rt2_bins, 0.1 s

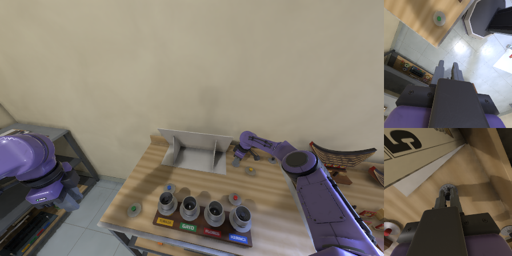R 651 -399 39, 11 10 -99, 65 -76 0, 14. L 391 299 302, 0 0 -100, -99 -14 0, 21. Base. Camera 136 -15 713, 80 -14 -58, -18 -98 0

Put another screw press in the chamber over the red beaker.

0 128 128 134 128 128 130 255 128 128 128 128 128 128 197 128 128 128
